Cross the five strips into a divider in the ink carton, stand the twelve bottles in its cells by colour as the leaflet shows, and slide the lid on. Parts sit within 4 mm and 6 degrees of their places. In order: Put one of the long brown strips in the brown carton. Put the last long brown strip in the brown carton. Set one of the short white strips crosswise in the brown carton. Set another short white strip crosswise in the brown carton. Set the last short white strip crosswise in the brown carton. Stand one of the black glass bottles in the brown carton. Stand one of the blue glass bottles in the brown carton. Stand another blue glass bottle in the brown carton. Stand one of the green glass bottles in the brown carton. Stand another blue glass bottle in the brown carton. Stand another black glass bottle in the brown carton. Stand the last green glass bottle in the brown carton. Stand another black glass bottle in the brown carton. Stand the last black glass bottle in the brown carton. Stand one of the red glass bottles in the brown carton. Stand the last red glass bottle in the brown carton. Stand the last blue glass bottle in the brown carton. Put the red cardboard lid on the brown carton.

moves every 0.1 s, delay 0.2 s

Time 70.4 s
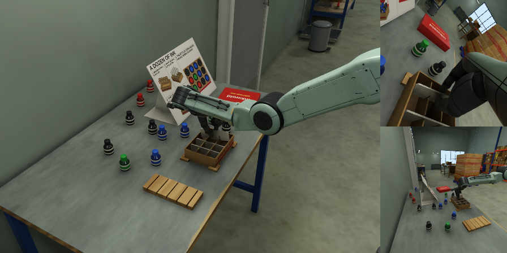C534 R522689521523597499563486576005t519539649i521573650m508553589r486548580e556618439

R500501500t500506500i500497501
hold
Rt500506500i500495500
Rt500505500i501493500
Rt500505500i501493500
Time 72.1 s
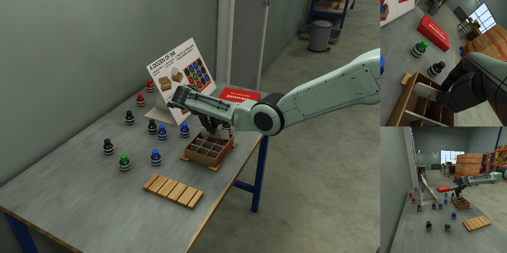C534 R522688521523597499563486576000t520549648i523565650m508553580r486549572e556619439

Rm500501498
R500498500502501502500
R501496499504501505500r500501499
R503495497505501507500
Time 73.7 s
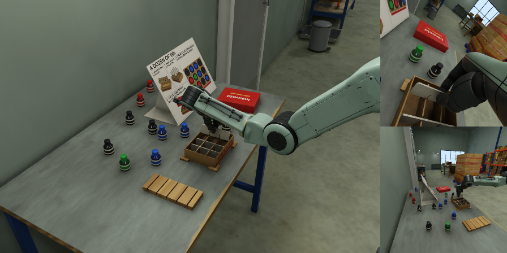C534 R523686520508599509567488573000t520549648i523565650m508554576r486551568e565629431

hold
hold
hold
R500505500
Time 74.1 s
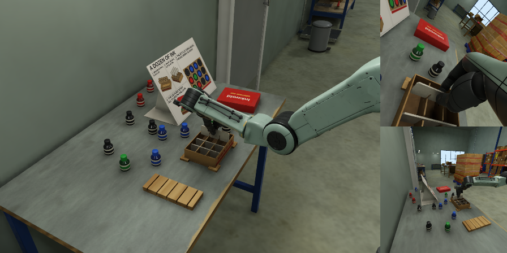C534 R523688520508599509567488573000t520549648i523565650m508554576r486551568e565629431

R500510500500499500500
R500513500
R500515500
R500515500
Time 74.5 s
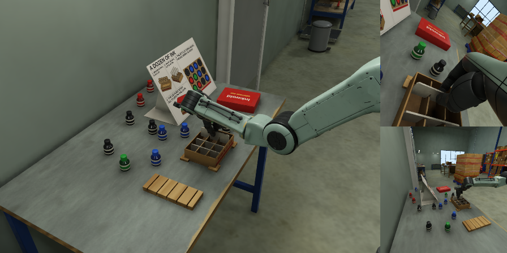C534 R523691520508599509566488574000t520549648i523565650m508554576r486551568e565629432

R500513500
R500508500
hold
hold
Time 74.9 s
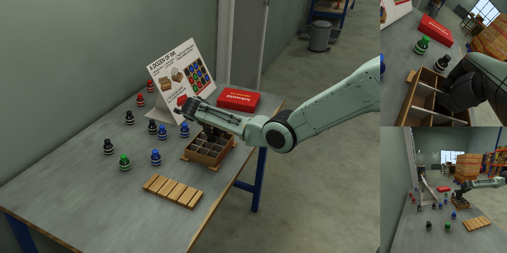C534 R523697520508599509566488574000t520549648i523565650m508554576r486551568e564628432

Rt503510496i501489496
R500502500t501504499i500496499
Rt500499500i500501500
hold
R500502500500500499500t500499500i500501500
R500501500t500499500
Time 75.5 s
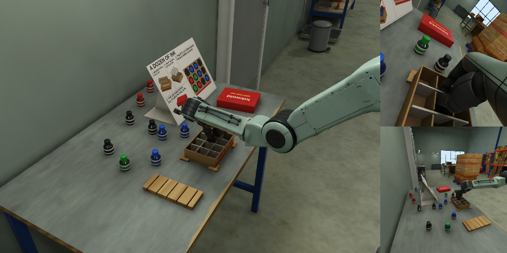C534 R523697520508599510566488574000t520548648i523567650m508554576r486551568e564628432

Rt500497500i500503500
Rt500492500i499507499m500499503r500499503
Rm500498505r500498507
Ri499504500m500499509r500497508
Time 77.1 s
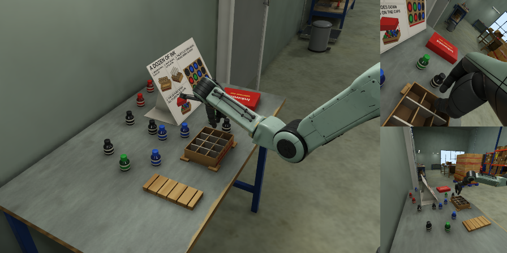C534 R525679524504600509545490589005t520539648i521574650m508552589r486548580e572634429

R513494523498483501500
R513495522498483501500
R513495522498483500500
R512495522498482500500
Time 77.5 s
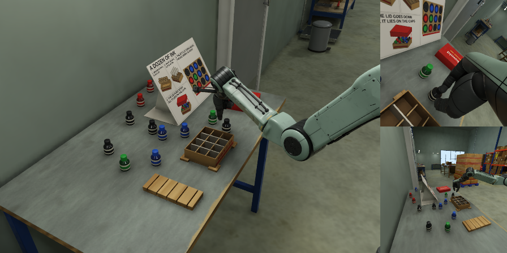C534 R531676534501600505519494598005t520539648i521574650m508552589r486548580e578636432

R511500522498483501500
R511506520498484501500
R508513515499484500500
R505519509499486500500
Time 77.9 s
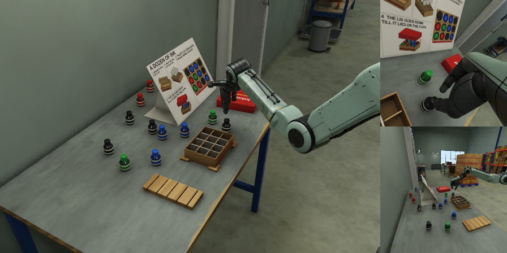C534 R536675544500600502493498600005t520539648i521574650m508552589r486548580e583634438

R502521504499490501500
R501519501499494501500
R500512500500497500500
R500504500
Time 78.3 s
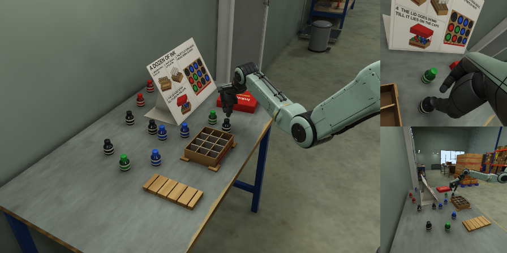C534 R538683547500600500474500597005t520539648i521574650m508552589r486548580e587633442

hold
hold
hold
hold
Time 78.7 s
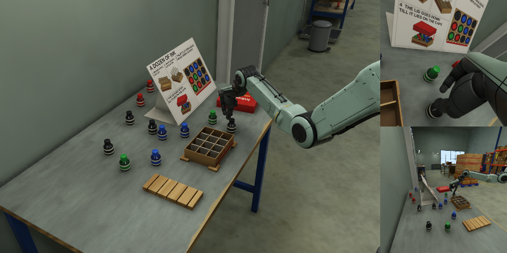C534 R538685547500600500472500596005t520539648i521574650m508552589r486548580e587633442

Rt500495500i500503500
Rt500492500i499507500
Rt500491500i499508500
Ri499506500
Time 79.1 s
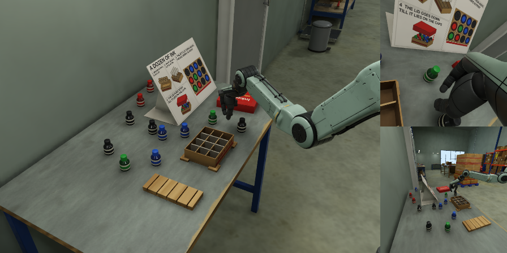C534 R538685547500600500472500596008t520537648i521576650m508552589r486548580e587633442

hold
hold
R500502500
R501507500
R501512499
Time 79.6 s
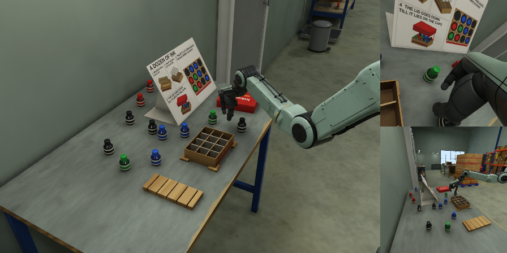C534 R538685547500600500472500596019t520530648i520583650m508552589r486548580e587633442

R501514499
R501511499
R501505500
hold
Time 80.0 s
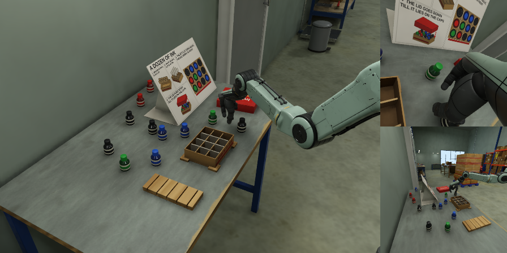C534 R538690547500600500472500596019t520530648i520583650m508552589r486548580e587633441

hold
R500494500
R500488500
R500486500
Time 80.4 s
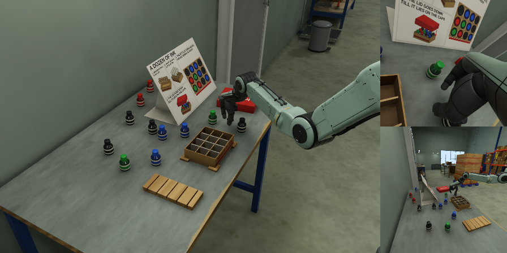C534 R538691547500600500472500596019t520530648i520583650m508552589r486548580e587634441

R500488500
R500493499
hold
hold
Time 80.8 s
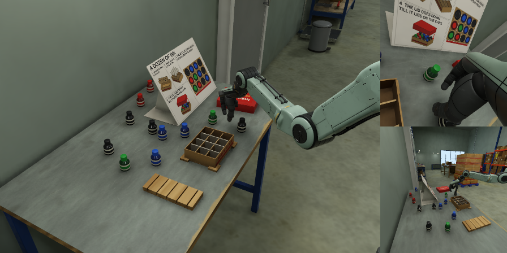C534 R538686547500600500472500596019t520530648i520583650m508552589r486548580e587634441

hold
R504496501
R511493501
R520495501
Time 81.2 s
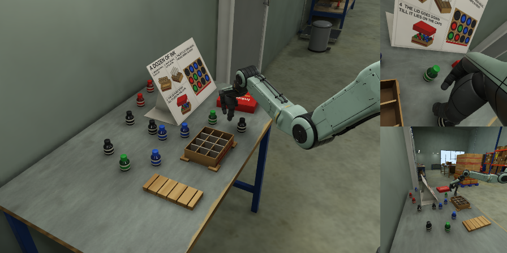C534 R538685547500600500472500596019t520530648i520583650m508552589r486548580e587634441

R526498502
R527500503
R525501502
R519504501
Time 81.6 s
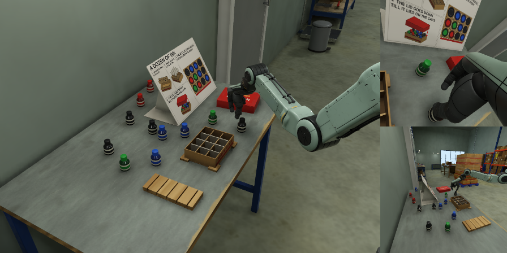C534 R548683548500600500473500596019t520530648i520583650m508552589r486548580e591635440

R512506501
R505505501
R501502500
hold
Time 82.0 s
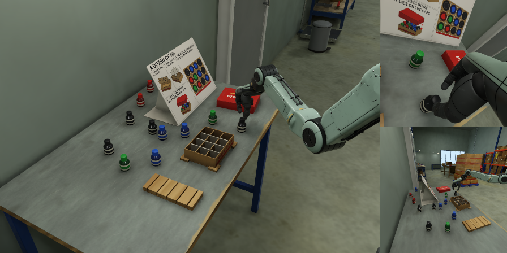C534 R555685548500600500472500596019t520530648i520583650m508552589r486548580e595637439

hold
R500505500
R500511500
R500514500
R500513500
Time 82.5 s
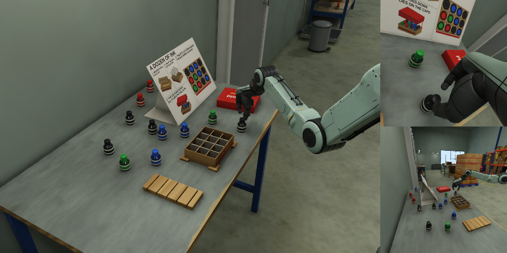C534 R555686548500600500472500596019t520530648i520583650m508552589r486548580e595637439

R500507500
hold
hold
R500500500t500501500i500499500
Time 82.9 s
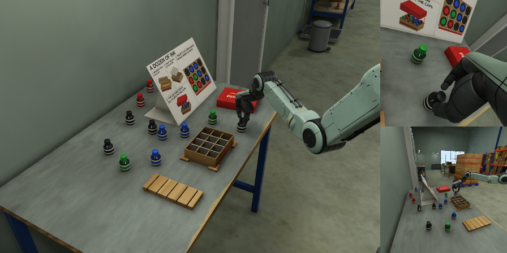C534 R555691548500600500472500596019t520530648i520583650m508552589r486548580e595637439

R500501500t500504500i500496500
hold
Rt500504500i500496500
Rt500503500i501496500
Rt500503500i501496500
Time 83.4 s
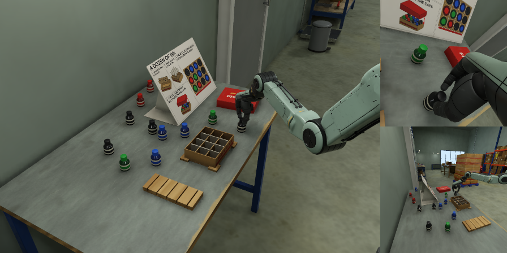C534 R555691548500600500472500596015t520532648i520580650m508552589r486548580e595637439

Rt499503500i500496500
Rt499500500i500496500
Rt500501500i500498500
Rt501507498i501493498m500500498r500501498
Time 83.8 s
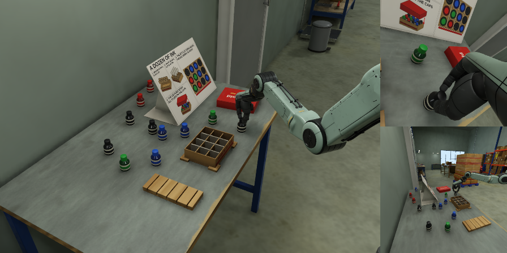C534 R555691548500600500472500596010t520535648i521576650m508552589r486548580e595637439

Rt502514496i502488496m500500496r500500496
R500498500t502515496i502487496
R500488500t501515496i502486496m500500496r500500497
R498475499m500500496r500500497
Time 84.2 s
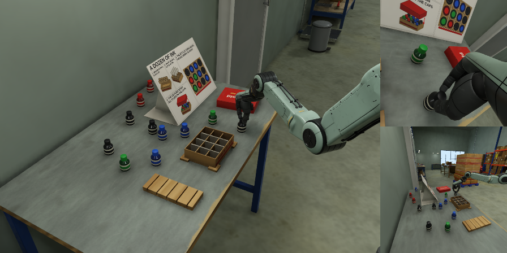C534 R555692548500600500472500596008t520536648i521574650m508553587r486549578e595637439

R493466495m500500496r500500497
R488463489t502515496m500500496r500501497
R480469482m500500496r500501497
R472479476
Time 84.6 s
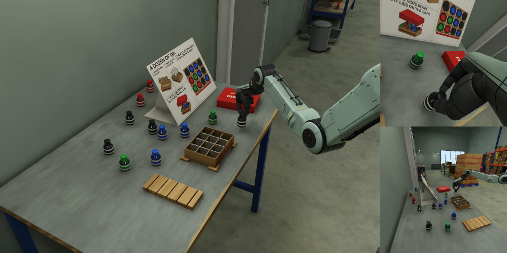C534 R554682547500600501472499596008t519536648i521574650m508553582r486548574e595637439

R465490470m500500497r500501497
R460498467
R458501465m500501498r500501498
R459501464499500500500m500501498r500501498
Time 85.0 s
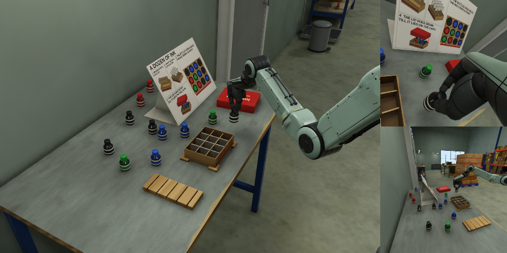C534 R542672537500600501473499596008t519537648i521574650m508553578r486550570e590638434

R459501465
R459501466
R459502465
R460502466
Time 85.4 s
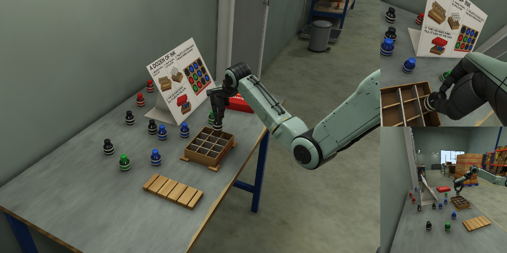C534 R523673522500600500473500596008t519537648i521574650m508554576r486551567e584640427

R465502470
R472503475
R481506484
R489508491
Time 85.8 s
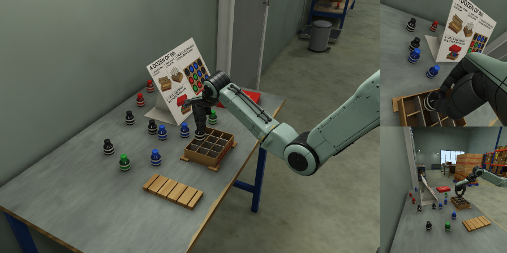C534 R506674507500600500473500596008t519537648i521574650m508554575r486551567e578640422

R496505496
R499501499
hold
hold
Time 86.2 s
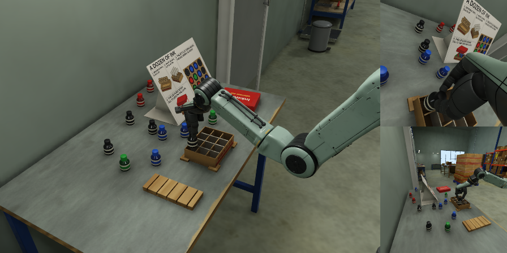C534 R500676502501600500473500596008t519537648i521574650m508554575r486551567e576640420

R501504500501500501500
R501508499502500502500
R501510499
R500510499
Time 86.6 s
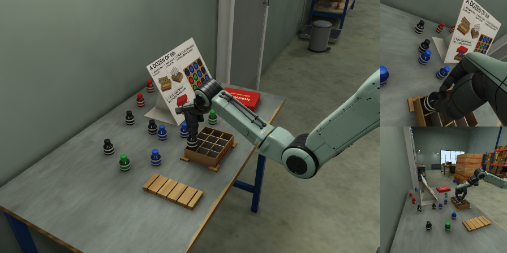C534 R500678502499600501473499596008t519537648i521574650m508554575r486551567e576640419

R500511500
R500513500
R500514500
R500514500
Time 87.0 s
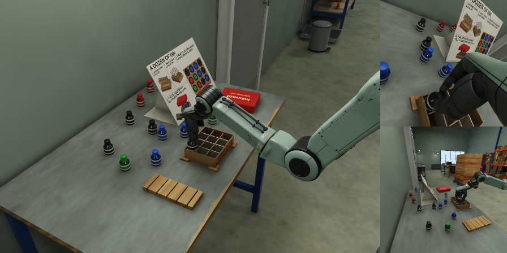C534 R500683502499600501473498596008t519537648i521574650m508554575r486551567e578641418

R501513500
R501512500t503514496r500501500
R501508500
R500502500
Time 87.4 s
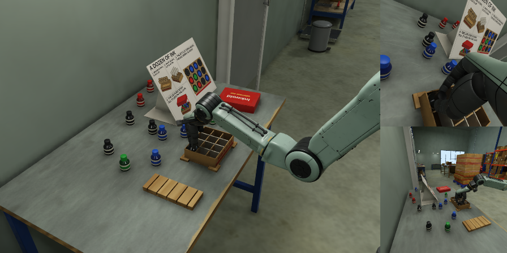C534 R500689502499600501473498596008t519537648i521574650m508554575r486551567e579642418

hold
hold
R500500500t501507498i501493498
R500501500t499500500i500499500
Rt500499500i500501500
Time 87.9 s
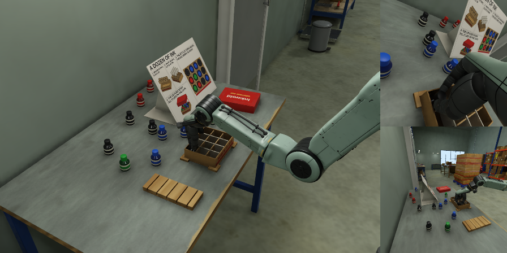C534 R500690502498600502473498596008t520537648i521574650m508554575r486552567e579642417

hold
Rt501500500i500501500
Rt501499500i500501500
Rt500495500i499505500m500500501r500500501
R500499500t500492500i499508499m500500502r500498505
R499493499t499492500i499506500m500499509r500499506
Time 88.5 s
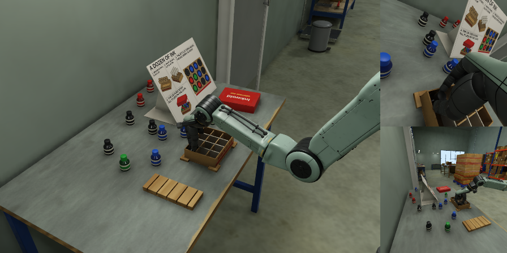C534 R500690502498600502473498596011t520534648i521576650m508554575r486552567e579642417

R496487499t500497500m500500507r500499506
R488487497t500501500m499500507r500499506
R479491495r500498505
R468495493m500500503r500498505
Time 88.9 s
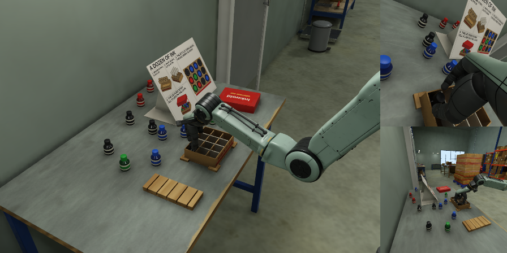C534 R499688502498600502473498596022t520527648i520584650m508553582r486551573e578641418

R460497490499500499500m500500503
R456497489
R456496489m500500502
R462497490500500500500m500500502
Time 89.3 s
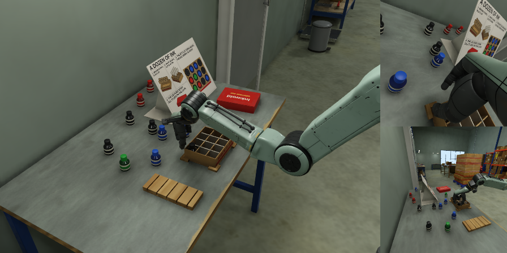C534 R486685499499600501473499596021t520528648i520584650m508553586r486548579e569637420

R468498492499500500500
R477502494
R485504496m500500501
R493504498
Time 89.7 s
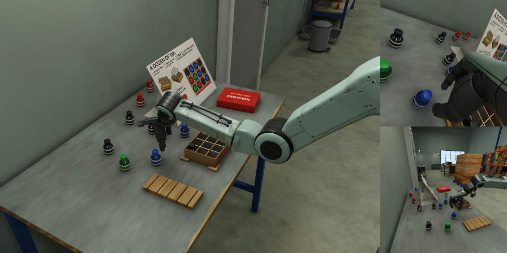C534 R469684494500600500473500596021t520529648i520584650m508553589r486548580e555628422

hold
R500499500
hold
R500501500
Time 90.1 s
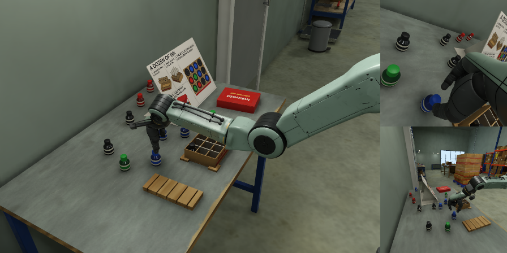C534 R465685493500600500473500596020t520529648i520584650m508553589r486548580e552625423

R500506500
R501511500
R501513500
R500512500
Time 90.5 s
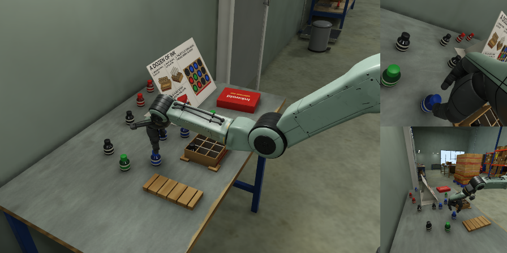C534 R465686493500600500473500596020t520529648i520584650m508553589r486548580e552625423

R500507500
R500501500501499500500
hold
R501500500500500500500
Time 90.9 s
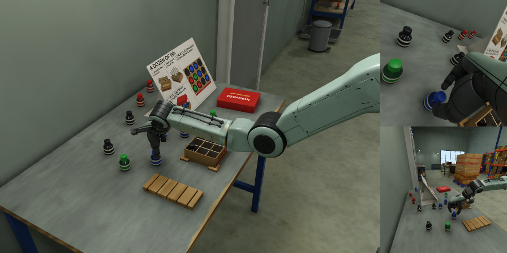C534 R465691493500600500473500596020t520529648i520584650m508553589r486548580e552625423

hold
hold
Rt500503500i501495499
R500501500t500504500i501493500
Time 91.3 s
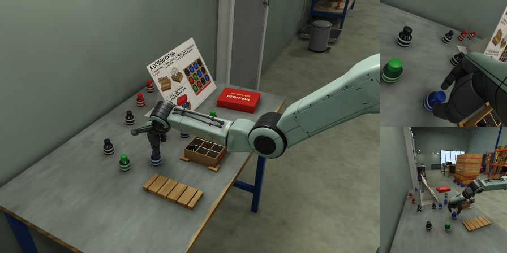C534 R465691493500600500472500596020t520529648i520584650m508553589r486548580e552625423

hold
Rt499504500i500496500
Ri500494500
Rt500503500
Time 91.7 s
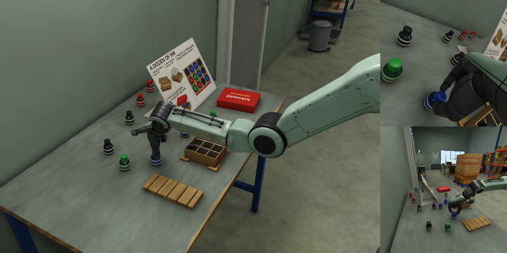C534 R465692493500600500472500596014t520532648i521577650m508553589r486548580e552625423

Rt500504500i500495500
R500500500t501503499i501496498
Rt501509498i502491497m500500497r500501497
Rt501514496i502486495m500499496r500500496
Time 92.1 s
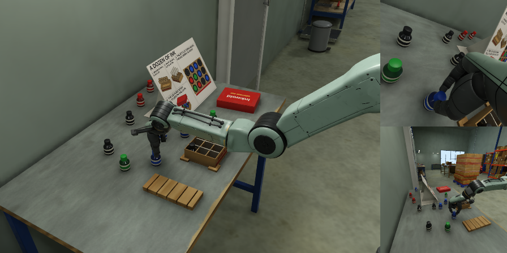C534 R465691493500600500472500596010t519534649i521574651m508553590r486548580e552625423

Rt501515496i502486495
R501498500t501515496i502485495m500500496r500500497
R503491501m500500496r500500497
R507484504m500500496r500500497
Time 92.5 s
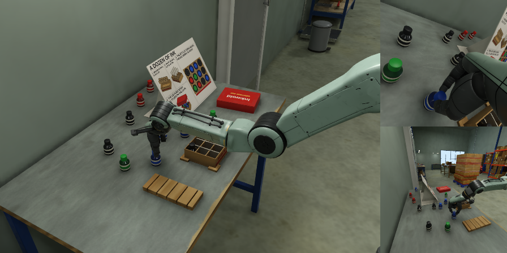C534 R465692493500600500472500596008t519535648i521573650m508552586r486548576e552625423

R516481508m500500496r500501497
R526480511m500500496r500501497
R533478515
R537477518i502486496m500500497r500501497
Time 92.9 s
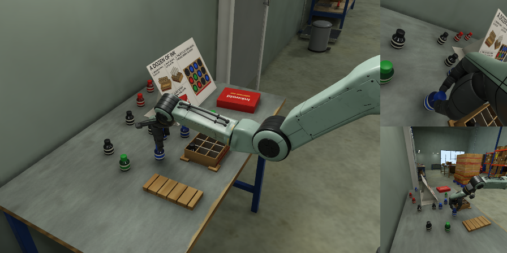C534 R470685496500600500472500596008t519535648i521573650m508552581r486549572e555627423

R539477518
R539477518m500501498r500501498
R537477518m500501498r500501498
R535480516
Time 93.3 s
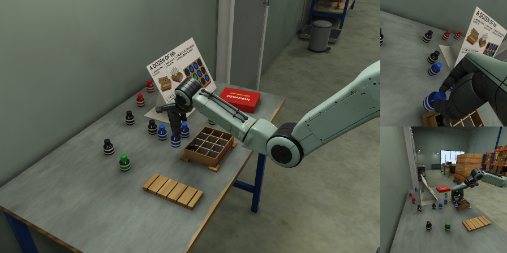C534 R487675503499600500472499596008t519535648i521573650m508553577r486550569e566634423

R530487514
R524497512
R517508509
R512518506
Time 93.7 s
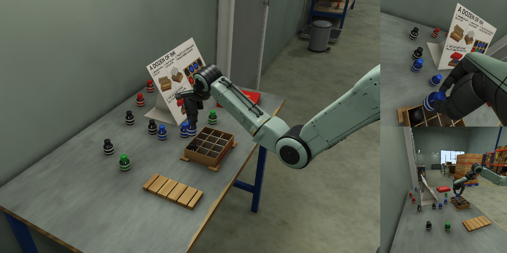C534 R501668510499600500472500596009t519535648i521573650m508554576r486551567e573637425

R507521502
R503517501
R501509500
R500502500
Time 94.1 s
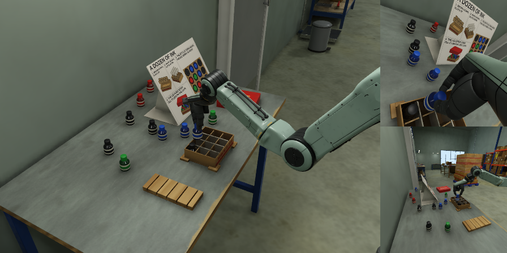C534 R506675512500600500472500596009t519535648i521573650m508554576r486551567e577638425

R500500500
hold
hold
R501504500
R501508500501500501500
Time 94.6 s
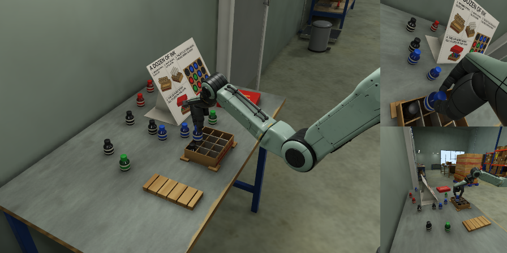C534 R506676512500600500472500596009t519535648i521573650m508554576r486551567e577639424

R501510500
R500510499
R500511500
R500512500
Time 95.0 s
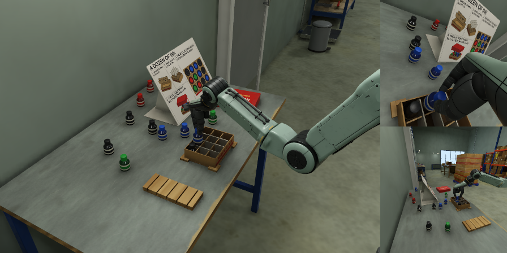C534 R506680512499600501472499596009t519535648i521573650m508554576r486551567e578639423

R500514500
R500514500
R500514500
R500513500
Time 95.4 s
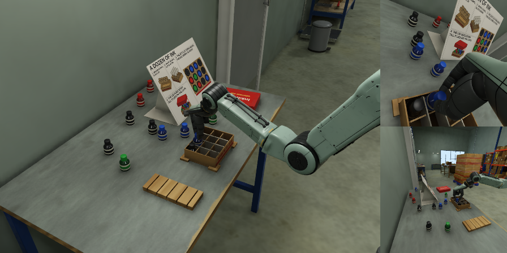C534 R506686512499600501472499596009t519535648i521573650m508554576r486551567e579640423

R500508499
hold
hold
hold
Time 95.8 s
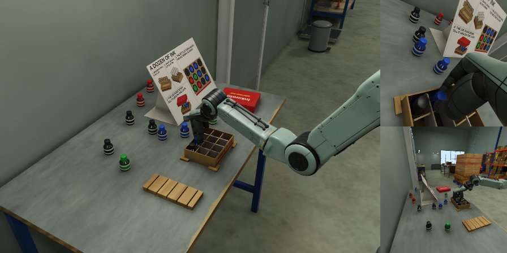C534 R506691512499600501472499596009t519535648i521573650m508554576r486551567e579640422

R500500500t501508498i501493498
Rt501500500i500499500
Rt500499500i500501500
Rt500499500
R501501500t500499500i500501500
hold
